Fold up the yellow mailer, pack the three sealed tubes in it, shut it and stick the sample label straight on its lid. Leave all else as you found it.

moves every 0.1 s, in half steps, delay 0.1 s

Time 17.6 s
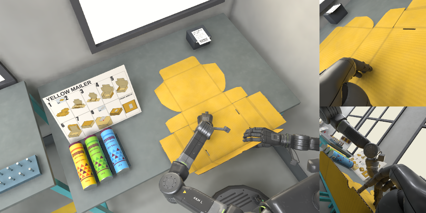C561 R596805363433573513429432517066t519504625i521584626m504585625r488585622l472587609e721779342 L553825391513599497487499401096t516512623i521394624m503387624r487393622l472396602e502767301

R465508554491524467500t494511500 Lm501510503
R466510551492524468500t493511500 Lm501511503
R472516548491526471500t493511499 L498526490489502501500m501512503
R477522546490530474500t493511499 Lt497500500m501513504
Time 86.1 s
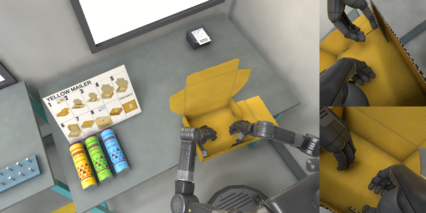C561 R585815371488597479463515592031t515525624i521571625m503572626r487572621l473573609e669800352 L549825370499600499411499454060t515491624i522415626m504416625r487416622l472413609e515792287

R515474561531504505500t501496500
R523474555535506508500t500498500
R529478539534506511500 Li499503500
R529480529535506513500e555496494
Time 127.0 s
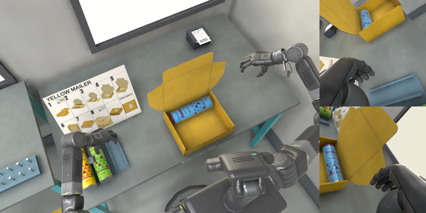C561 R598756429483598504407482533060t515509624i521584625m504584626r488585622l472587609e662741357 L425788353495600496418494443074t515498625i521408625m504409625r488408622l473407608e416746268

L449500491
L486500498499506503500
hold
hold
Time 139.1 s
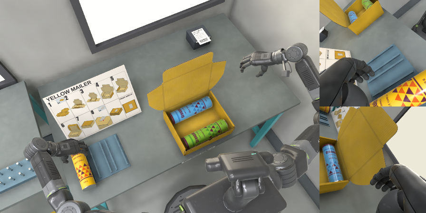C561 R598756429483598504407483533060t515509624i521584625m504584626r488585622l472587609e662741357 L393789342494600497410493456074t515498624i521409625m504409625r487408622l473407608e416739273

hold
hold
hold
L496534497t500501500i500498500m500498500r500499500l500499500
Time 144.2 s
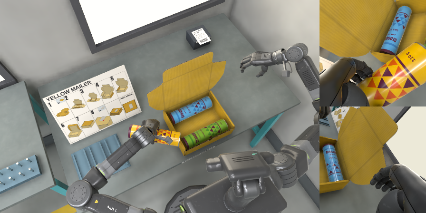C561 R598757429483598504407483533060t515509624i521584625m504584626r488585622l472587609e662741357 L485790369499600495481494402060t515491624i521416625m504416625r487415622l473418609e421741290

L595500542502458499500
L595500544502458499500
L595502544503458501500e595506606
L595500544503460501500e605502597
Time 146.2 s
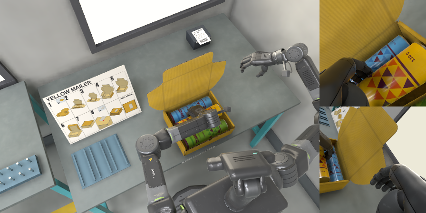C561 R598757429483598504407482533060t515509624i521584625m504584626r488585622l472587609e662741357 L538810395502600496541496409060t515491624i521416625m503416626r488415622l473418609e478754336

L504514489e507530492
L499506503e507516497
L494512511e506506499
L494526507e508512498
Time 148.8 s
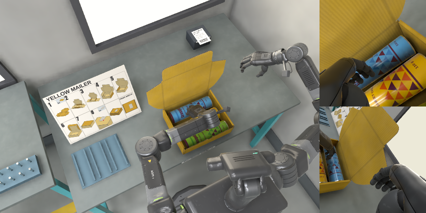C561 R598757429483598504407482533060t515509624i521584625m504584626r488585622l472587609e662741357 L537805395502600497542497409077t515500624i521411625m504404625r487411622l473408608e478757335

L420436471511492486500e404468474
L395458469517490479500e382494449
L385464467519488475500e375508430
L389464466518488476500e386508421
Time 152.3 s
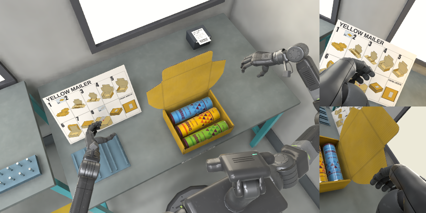C561 R600757429484599504407483533060t515509624i521584625m504584626r488585622l472587609e664741357 L431765365555550568578500437071t515496624i521411625m504410625r487411622l473408608e420739238

B465459497
B460455497
B458453497
B460454497
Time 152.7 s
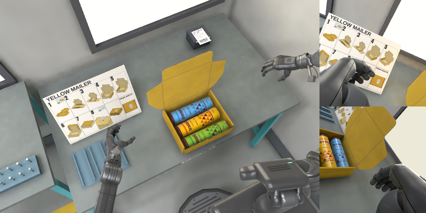C561 R628757420483598505407482534060t515509624i521584625m504584626r488585622l472587609e690741348 L458764358555550567577500437071t515496624i521411625m504410625r487411622l473408608e445739231

B464458497
B469465498
B478475498
B488486499
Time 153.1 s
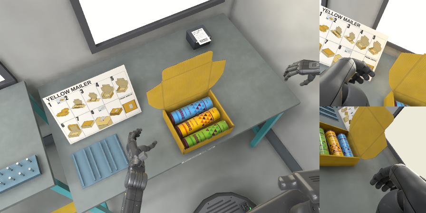C561 R649756414482598505408482534060t515509624i521584625m504584626r488585622l472587609e710741342 L479763353555550567577501436071t515496624i521411625m504410625r487411622l473408608e464739227

hold
hold
hold
hold
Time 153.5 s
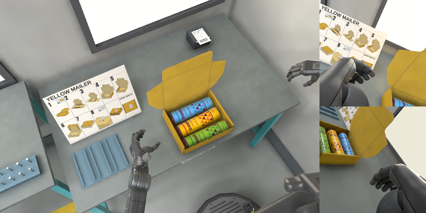C561 R648756414483598505408483534060t515509624i521584625m504584626r488585622l472587609e711742342 L478765354555550567577500436071t515496624i521411625m504410625r487411622l473408608e466739226

hold
hold
hold
hold
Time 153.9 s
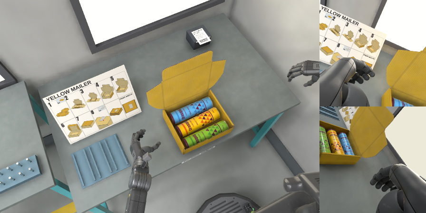C561 R650756414483598505408482534060t515509624i521584625m504584626r488585622l472587609e711741342 L479764353555550567577500436071t515496624i521411625m504410625r487411622l473408608e465739226

hold
R460482503503498505500t500505500i500495500m500495500r500495500l500495500
R420466508502496510500t500509500m500497500
R393456512504496514500t500503500i500498500r500498500l500497500
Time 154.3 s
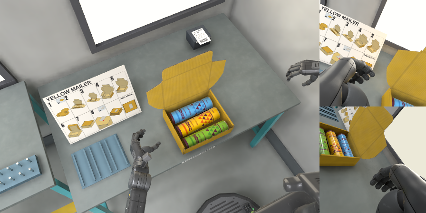C561 R642753415480598505408479533053t515513624i521581625m504581626r488581622l472583609e708744346 L479764353555550567577500436071t515496624i521411625m504410625r487411622l473408608e465739226

R391458513504496514500t500505500i500497500m500498500r500498500l500499500
R391458513506496513500t500499500i500499500r500499500
R396456513506496513500
R398456512507496515500
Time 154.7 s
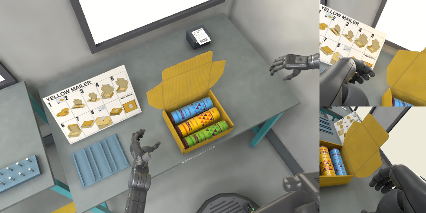C561 R621745418471596508409470530049t515515624i521579625m504580626r488580622l472582609e695747357 L479764354555550567577500436071t515496624i521411625m504410625r487411622l473408608e465739226

R397458511505496515500
R397458511505496515500
R394456510505496515500e430490539
R395458511507500515500
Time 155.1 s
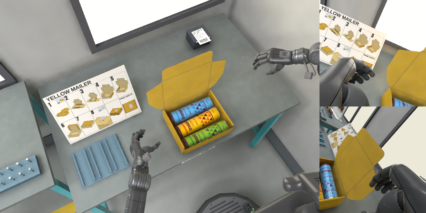C561 R602738420463592509411462526049t515515624i521579625m504580626r488580622l472582609e684748363 L479764354555550567577500436071t515496624i521411625m504410625r487411622l473408608e465739226

R398460512507502515500
R399462516506504517500
R400462518506506517500
R399462520506506517500
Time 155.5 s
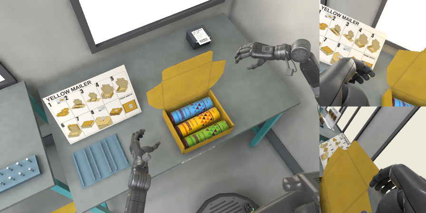C561 R580730424454588513416452526049t515515624i521579625m504579626r488580622l472582609e670746370 L479764354555550567577500436071t515496624i521411625m504410625r487411622l473408608e465739226

R399460520508506516500
R398460519508506516500
R401462520508508516500
R406472530505512515500
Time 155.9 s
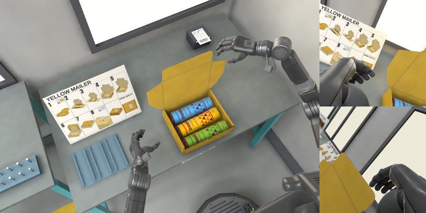C561 R556721429444581519424441527049t515515624i521579625m504579626r488580622l472582609e650742374 L478764354555550567577500436071t515496624i521411625m504410625r487411622l473408608e465739226

R420492542503514512500
R449522546503516507500
R473550541504514503500
R495572527e505534496
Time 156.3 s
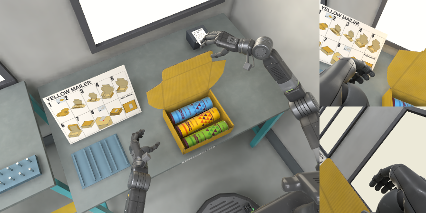C561 R544725437442578526430437533049t515515624i521579625m504579626r488580622l472582609e639742374 L478764353555550567577500436071t515496624i521411625m504410625r487411622l473408608e465739226

R502576510501504502500
R506552499
hold
hold
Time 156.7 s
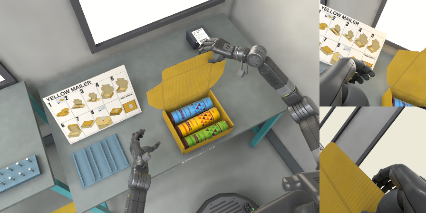C561 R544735439442577527431436534049t515515624i521579625m504579626r488580622l472582609e641748373 L479764354555550567577500436071t515496624i521411625m504410625r487411622l473408608e465739226

R502498499
hold
hold
Rt500505500i500495500m500495500r500495500l500493500
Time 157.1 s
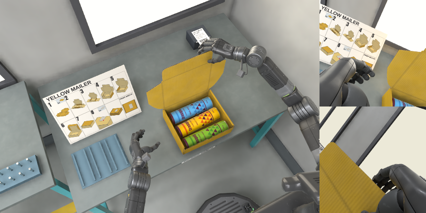C561 R544735439442577527431436534049t515515624i521579625m504579626r488580622l472582609e641748373 L478764353555550567577500436071t515496624i521411625m504410625r487411622l473408608e465739226

hold
Ri500495500m500494500r500495500l500494500
Rt500504500i500495500m500494500r500495500l500494500
Ri500495500m500494500r500495500l500494500
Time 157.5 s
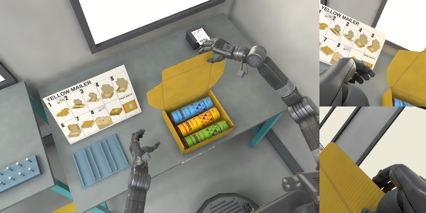C561 R544735439442577527431436534039t515519624i521574625m504574626r488575622l472575609e641748373 L478764354555550567577500436071t515496624i521411625m504410625r487411622l473408608e465739226

Rt500503500i500495500m500494500r500495500l500494500
Rt500504500i500495500m500494500r500495500l500495500
Rt500504500i500495500m500494500r500495500l500495500
Rt500504500i500495500m500494500r500495500l500495500
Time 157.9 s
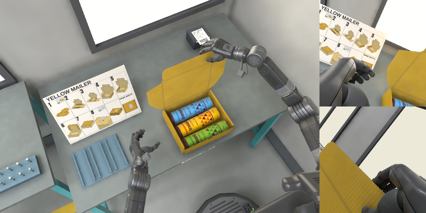C561 R544735439442577527431436534028t515523624i521568626m504565626r488568622l472567609e641748373 L478764354555550567577500436071t515496624i521411625m504410625r487411622l473408608e465739226

Rt500499500i500501500m500494500r500495500l500495500
Ri500501500m500494500r500495500l500495500
Rm500494500r500495500l500496500
Rm500494500r500495500l500495500
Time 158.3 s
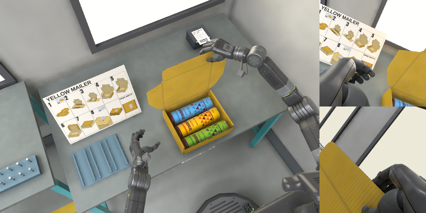C561 R544735439442577527431436534025t515523624i521568626m504559626r488562622l472562609e641748373 L478764353555550567577500436071t515496624i521411625m504410625r487411622l473408608e465739226

Rm500494500r500495500l500496500
Rt500502500i500498500m500499500r500496500
Rt501515497i500491498m500497498r500497500
Rt502528492i500485496m500494496r500497500l500499500
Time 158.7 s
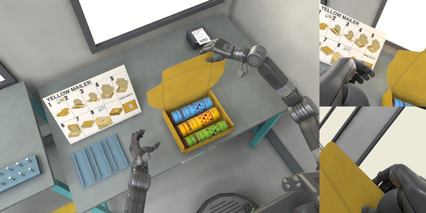C561 R544735439442577527431436534022t515523624i521567626m504554626r488557622l472557609e641748373 L478764354555550567577500436071t515496624i521411625m504410625r487411622l473408608e465739226

Rt503534487i499481493m500492495
Rt501527489
R505498502t499521492i499482494m501495499r500497500l500497500
R508496503t497518493i500482494m501495499
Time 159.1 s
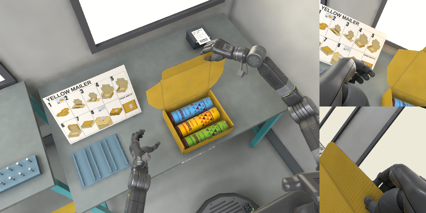C561 R544736438443578526430437534000t520540621i520560623m504547622r488554622l472556609e641748373 L478764353555550567577500436071t515496624i521411625m504410625r487411622l473408608e465739226

Ri500482494m501493498r500497500l500497500
Rt496520491i500481493m500492496r500497500l500497500
Rt496521491m500492497r500497500l500497500
hold
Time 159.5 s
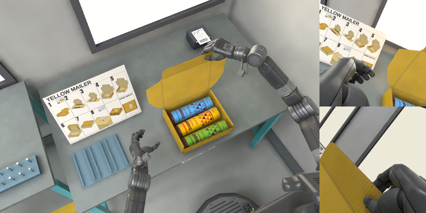C561 R544735439443578526430437534000t520539622i519558624m506545623r488550622l472553609e641748373 L478764353555550567577500436071t515496624i521411625m504410625r487411622l473408608e465739226

Rt494522490i501484494m499493496
hold
hold
hold
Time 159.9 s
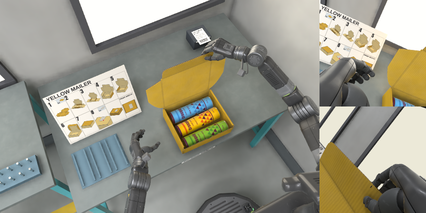C561 R544735439443578526430437535000t521540622i522558624m504543622r488549622l472551609e641748373 L478764353555550567577500436071t515496624i521411625m504410625r487411622l473408608e465739226

R502500499t492521490
hold
R502500499503498501500t491521490m502494496
R506502495506488508500
R511502490510476517500t490521490m502493495
R514504487512470525500
